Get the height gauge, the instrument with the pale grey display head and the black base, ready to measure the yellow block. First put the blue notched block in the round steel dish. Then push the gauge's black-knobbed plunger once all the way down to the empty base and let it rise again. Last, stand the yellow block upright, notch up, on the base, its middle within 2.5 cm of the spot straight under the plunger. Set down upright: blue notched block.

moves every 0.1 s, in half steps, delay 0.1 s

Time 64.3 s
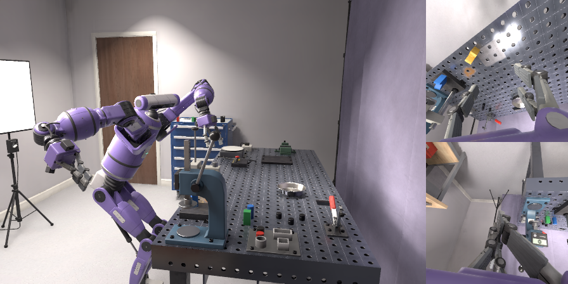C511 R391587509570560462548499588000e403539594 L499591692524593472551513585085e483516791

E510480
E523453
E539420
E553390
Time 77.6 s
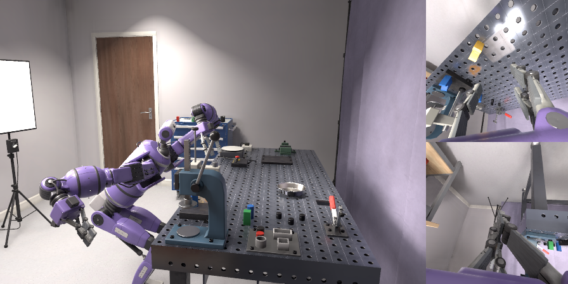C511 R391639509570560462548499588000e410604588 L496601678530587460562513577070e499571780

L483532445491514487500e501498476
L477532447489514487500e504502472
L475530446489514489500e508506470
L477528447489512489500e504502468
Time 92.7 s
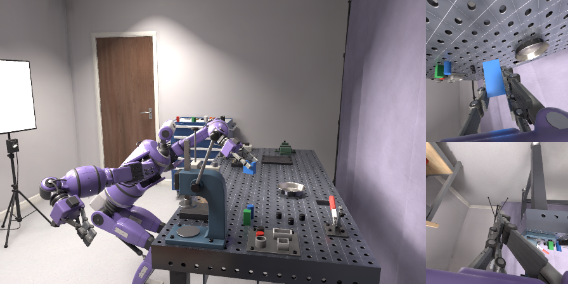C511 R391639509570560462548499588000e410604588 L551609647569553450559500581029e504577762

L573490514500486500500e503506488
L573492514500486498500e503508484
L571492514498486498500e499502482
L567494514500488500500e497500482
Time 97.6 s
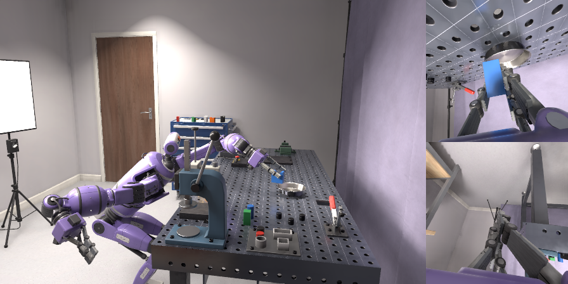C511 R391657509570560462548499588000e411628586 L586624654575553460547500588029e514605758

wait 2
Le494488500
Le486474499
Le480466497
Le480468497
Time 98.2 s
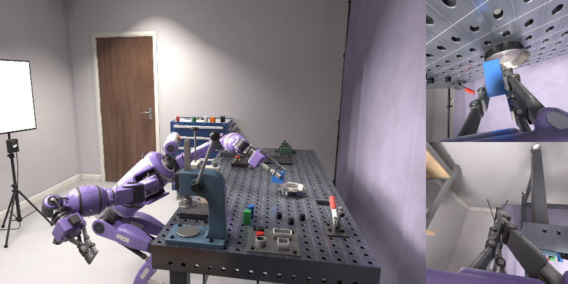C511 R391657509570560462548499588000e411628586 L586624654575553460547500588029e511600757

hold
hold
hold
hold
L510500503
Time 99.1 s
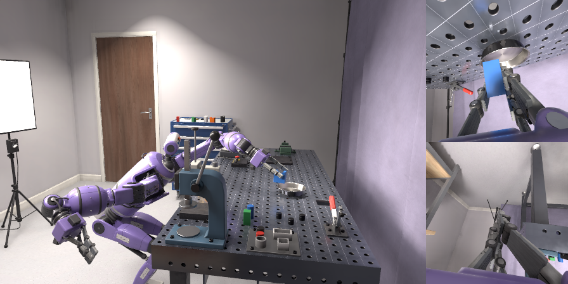C511 R391657509570560462548499588000e411628586 L590624655575553460547500588029e511600756

L538500504
L538504502e499502482
L538510498e495498476
L534516498e497502478
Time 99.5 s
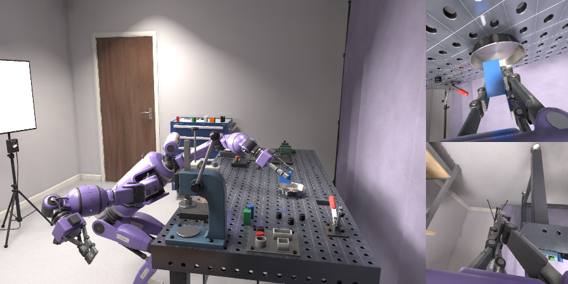C511 R391657509570560462548499588000e411627586 L599625656575553460547500588029e511601752

L530526498e497504482
L522530499e499502486
L514530499e501504490
L508530498e502506494
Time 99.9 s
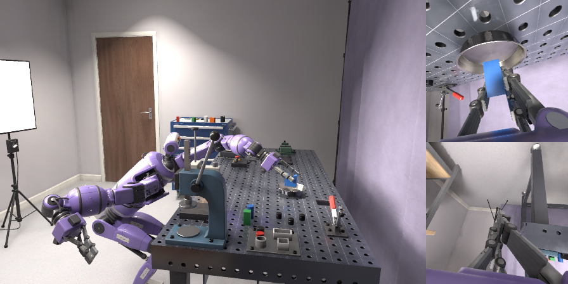C511 R391657509570560462548499588000e411628586 L605631655575553460547500588029e511603748

L506528498e500504494
L504522498e498500494
L502516498e498498492
L502512500
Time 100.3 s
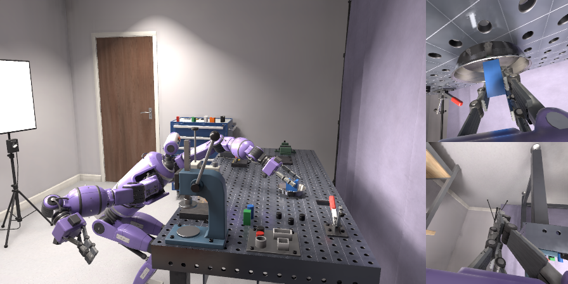C511 R391657509570560462548499588000e411628586 L606636655575553460547500588029e511603747

L500510502
L500508502
hold
hold
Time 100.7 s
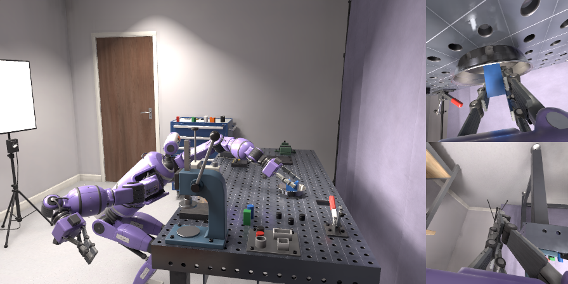C511 R391657509570560462548499588000e411628586 L606637655575553460547500588029e511603747

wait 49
L502508500500500500526
hold
hold
hold
hold
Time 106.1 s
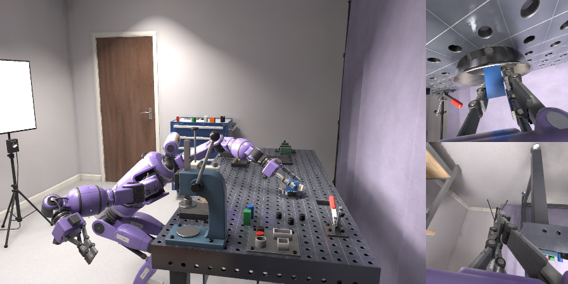C511 R391657509570560462548499588000e411628586 L606638655575553460547500588046e511603747

hold
L498494500
L494488502
L490480505e503498514
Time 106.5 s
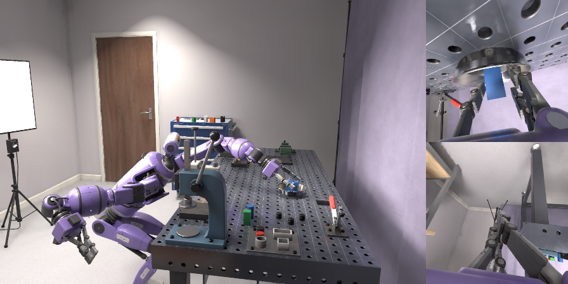C511 R391657509570560462548499588000e411628586 L606638655575553460547500588055e511602748

L485474509e507502522
L481472511e505498524
L475464511e502494526
L469458514e502492530
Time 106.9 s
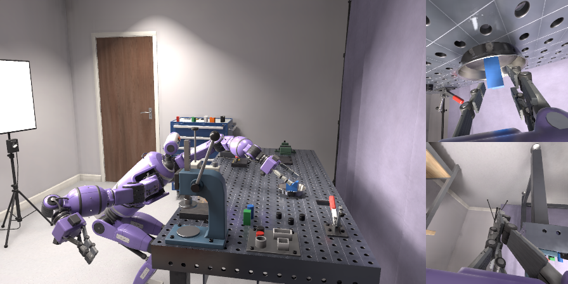C511 R391657509570560462548499588000e411628586 L602632657575553460547500588055e511602753

L463458516e504496534
L463460518e504498534
L467464520e504500532
L469468518e504504526
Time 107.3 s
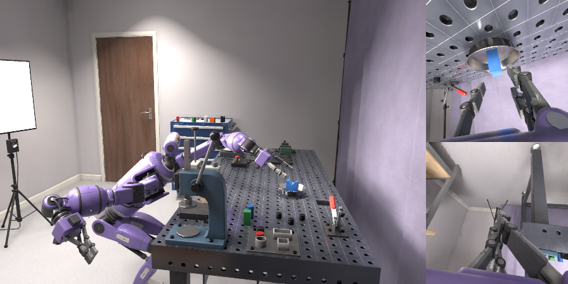C511 R391657509570560462548499588000e411627586 L594622661575552460547500588055e512601761

L473472514e505506520
L477480511e505506514
L484484507e503506510
L490490505e504504502
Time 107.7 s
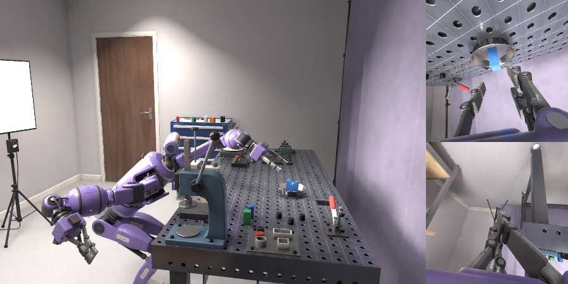C511 R391657509570560462548499588000e411628586 L588616664575553460547500588055e513602765

hold
hold
hold
hold
L490490499498502500460e504506504
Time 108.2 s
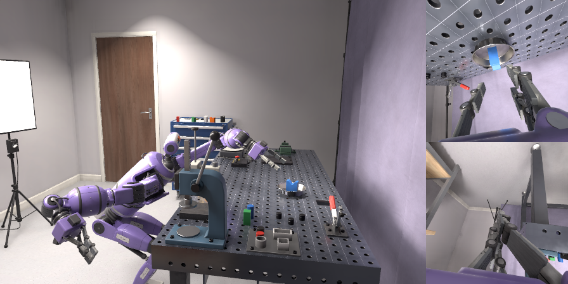C511 R391657509570560462548499588000e411628586 L587615664575553460547500588055e513602765

L480478499498504498460e506510508
L470470500498508498460e507514514
L460466498496510498500e501502520
L452458495494512496460e497494522
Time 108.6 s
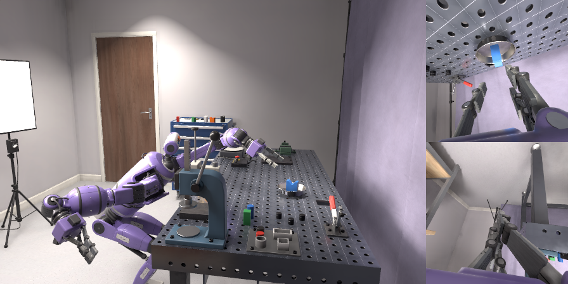C511 R391657509570560462548499588000e411628586 L581609664574551455551501586025e514604769

L442450491494514496475e497496520
L437450488494516496500e499500516
L437450486494516496500
L435452480494516496500e498498508
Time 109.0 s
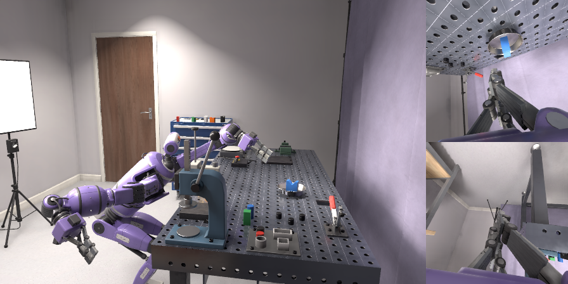C511 R391657509570560462548499588000e411628586 L569599662570546446560503580000e513603772

L431452476492518496500e498494498
L432458472494518496500e496492496
L434456470494516496500e499496488
L432456464492516496500e501500476
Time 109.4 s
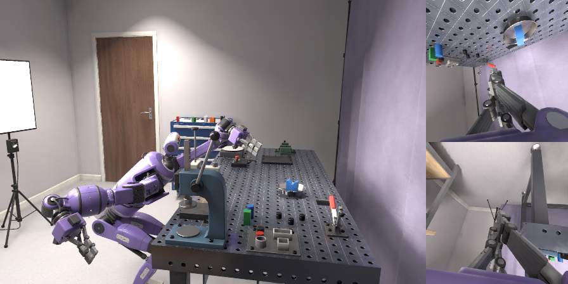C511 R391657509570560462548499588000e411627586 L554589657564541435570504571000e513602771

L434456460492518496500e500498474
L434456462494518496500e500500472
L434456464494516496500e500502470
L434460462492516496500e498498468
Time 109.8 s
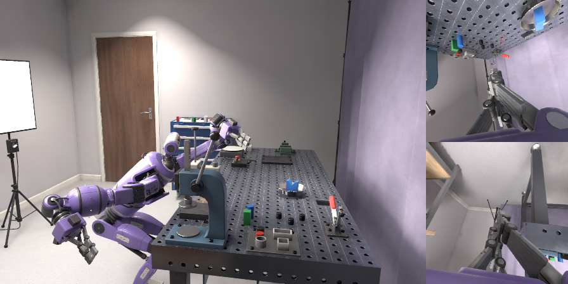C511 R391657509570560462548499588000e411628586 L538579649556535425579505561000e512602764

L436462458492516496500e496496468
L434462458492518494500e496498462
L432462458492518494500e497504456
L432466458494516496500e495506450
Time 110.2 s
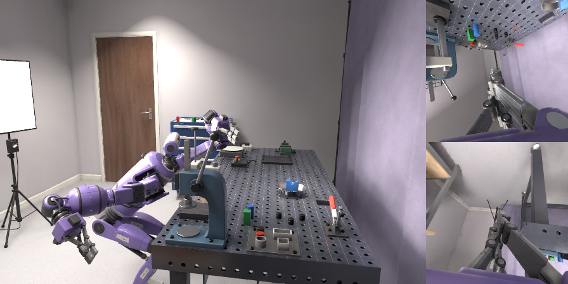C511 R391657509570560462548499588000e411628586 L524570639547529417586505550000e511601756

L433466454494516496500e491502447
L435466450492516496500e489502447
L439468450492516496500e487500451
L439470448492518494500
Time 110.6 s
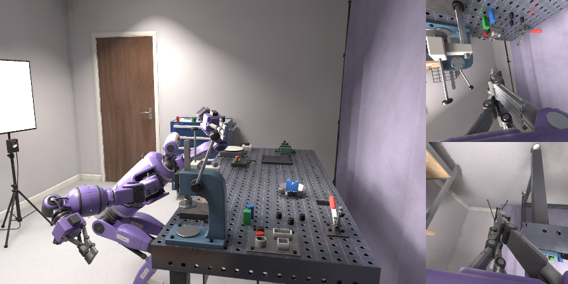C511 R391657509570560462548499588000e411627586 L509563629537524410592504539000e509601744

L437470448492518494500
L439470450492516496500e479494455
L441470454492514496500e479506445
L450476459494512496500e479504451
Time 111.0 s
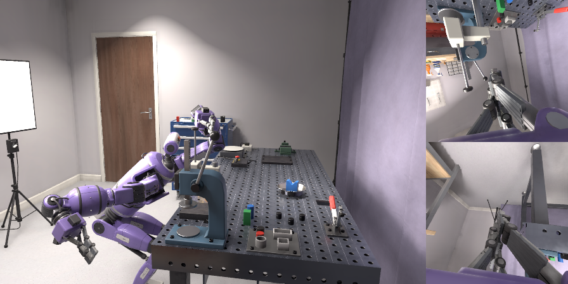C511 R391657509570560462548499588000e411628586 L495556618526518405596502527000e504600733

L462480466496510498500e480498465
L473484476496508498500
L481490485496506498500
L490496491
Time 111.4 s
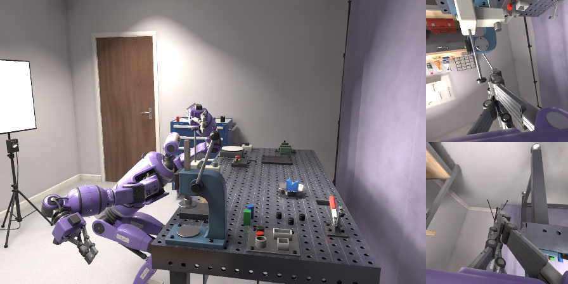C511 R391657509570560462548499588000e411628586 L487552611520515403598500520000e500599727

hold
hold
hold
hold
hold
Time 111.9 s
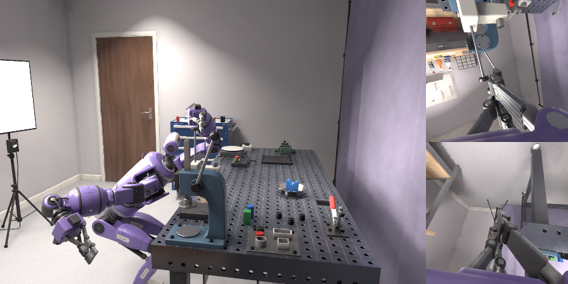C511 R391657509570560462548499588000e411628586 L486552610519514403598500519000e500599727

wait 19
R500498500 L500498502e500492506
R500492500e498490500 L500492502e499480516
R498482500e498482502 L498484504e495468520
R498476500e498472502 L496478502e493462520
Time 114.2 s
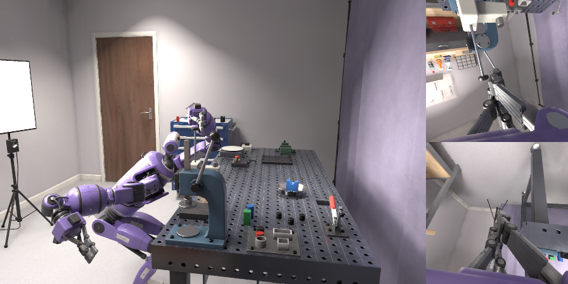C511 R391655509570560462548499588000e411626587 L486550611519514403598500519000e500595730

R500472500e498464502 L498472500e491458516
R500470500e498460502 L500468500e491458516
R500470500e498458504 L502470502e491460514
R500472500e500460504 L502474500e493464514
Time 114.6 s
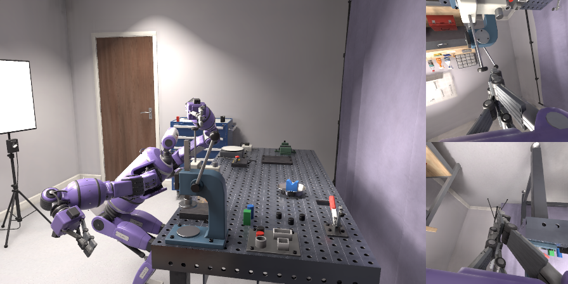C511 R391648509570560462548499588000e410617587 L486543611519514403598500519000e497586733

R500476500e500466502 L502478498e493468510
R500482500e500472502 L504482500e495474510
R502488500e500482502 L504490500e498484508
R504496500 L504498500e498492504
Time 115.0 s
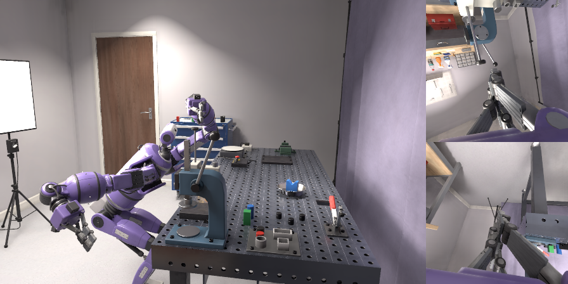C511 R391644509570560462548499588000e410611588 L486539611519514403598500519000e496580735

hold
hold
hold
hold
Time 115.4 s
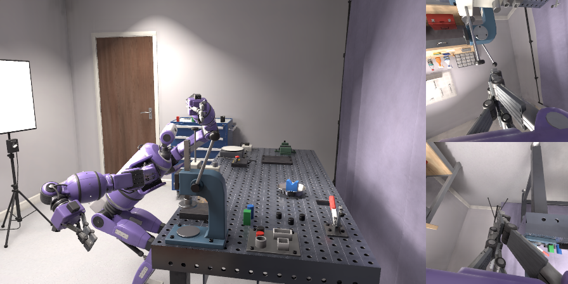C511 R391644509570560462548499588000e411611588 L487539611519514403598500519000e496580735

hold
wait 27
L495498490
L489498479e492506473
L482500471e488514459
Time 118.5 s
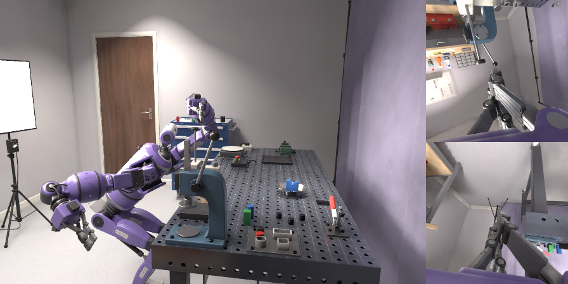C511 R391644509570560462548499588000e411611588 L485538608519514403598500519000e495580732

R500500498 L478500467e483514453
L476498461e477512451
L474498456e472504456
L478500459
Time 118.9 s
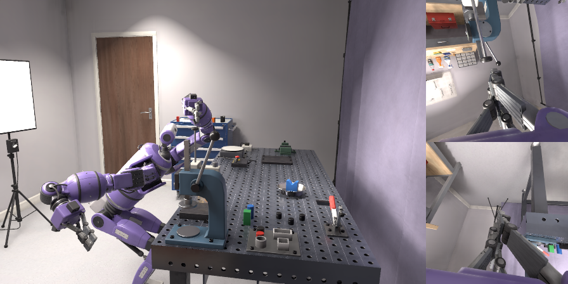C511 R391644509570560462548499588000e411611588 L480538600519514403598500519000e490582722

L484502465
L492506473
L495508482
L497506490
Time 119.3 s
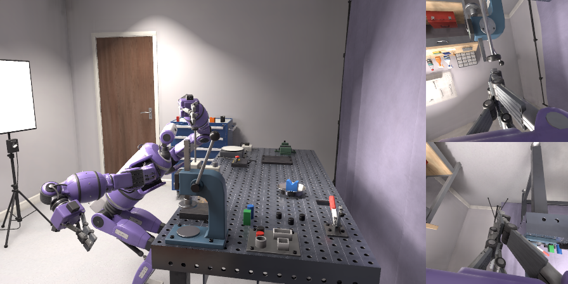C511 R391644509570560462548499588000e411610588 L478540593519514403598500519000e486582717

hold
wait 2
L504500500
L508502500
L510506499
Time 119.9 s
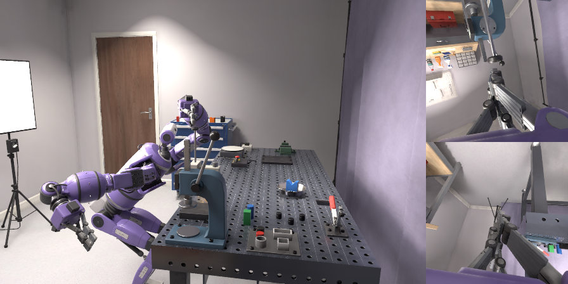C511 R391644509570560462548499588000e411610588 L478540593519514403598500519000e486582717

L510510499
L506514500
L502518500
L500520500
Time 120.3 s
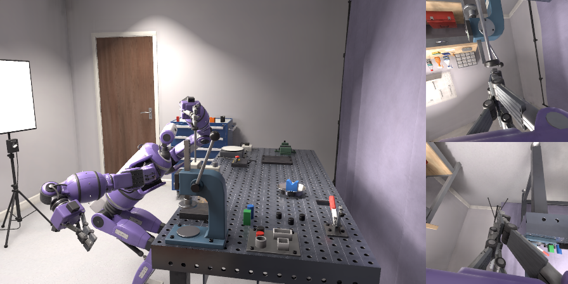C511 R391644509570560462548499588000e411610588 L480543593519514403598500519000e488584718

L502524500e511506511
L502526500e511502515
L502524500e511500515
L502526500e511496517
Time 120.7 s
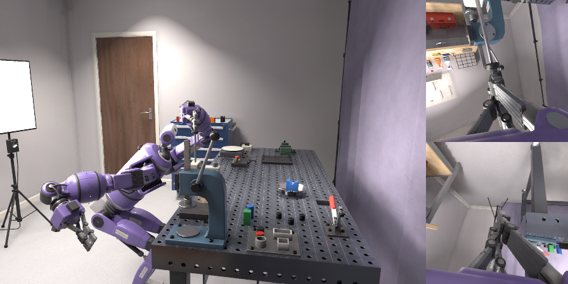C511 R391644509570560462548499588000e411611588 L480548593519513403598500519000e491585720

L500530500e509494519
L500532500e511502517
L500532500e509498515
L500532500e507494516
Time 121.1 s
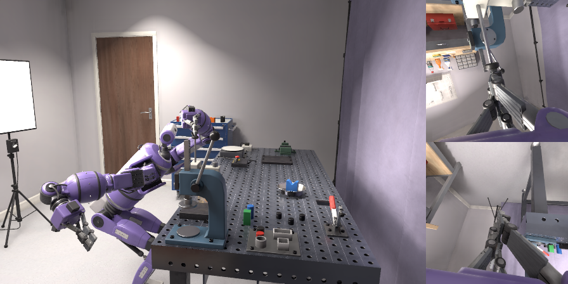C511 R391644509570560462548499588000e411611588 L480554593519513403598500519000e493584724

L500532498e505498510
L500534498e505498512
L500532498e505500510
L500530498e505498510
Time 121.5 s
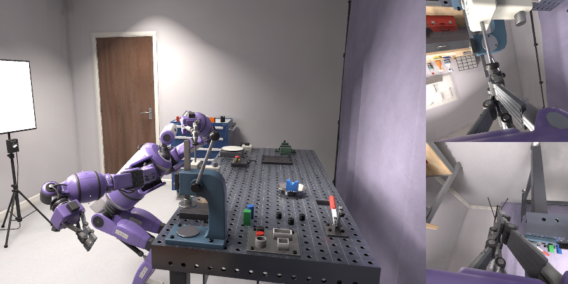C511 R391644509570560462548499588000e411611588 L480561593519513403598500519000e494584726

L500530498e506500508
L500528498e504500506
L500528498e504500508
L500526500e504498508
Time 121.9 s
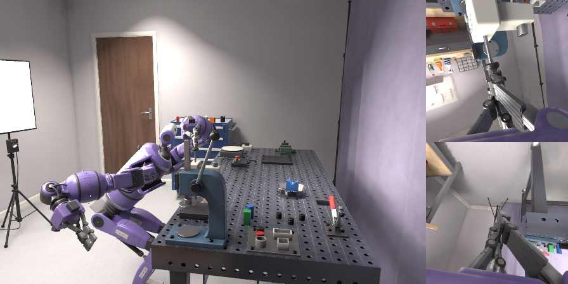C511 R391644509570560462548499588000e411611588 L480567593519513403598500519000e495584728

L500522500e502496508
L500520500e504502506
L500518502e506506504
L502518502e504500506
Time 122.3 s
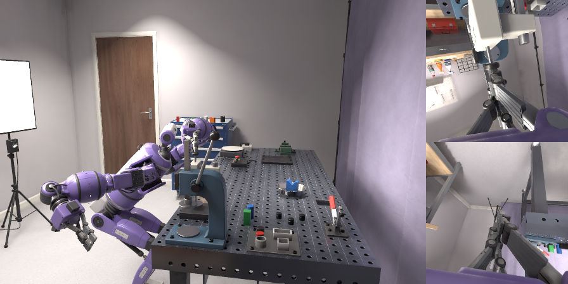C511 R391644509570560462548499588000e411611588 L480572593519513403598500519000e496584729

L502514500e500494506
L500510500e500496506
L500510500
L500508500
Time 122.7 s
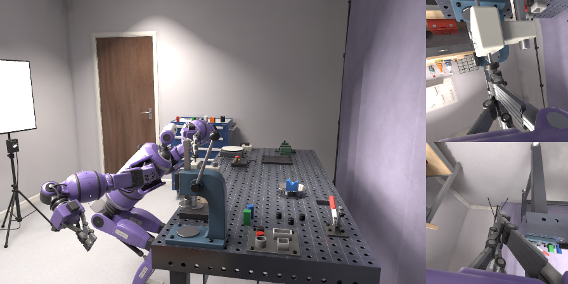C511 R391644509570560462548499588000e411611588 L480575593519513403598500519000e496584730

L500506500
hold
hold
hold
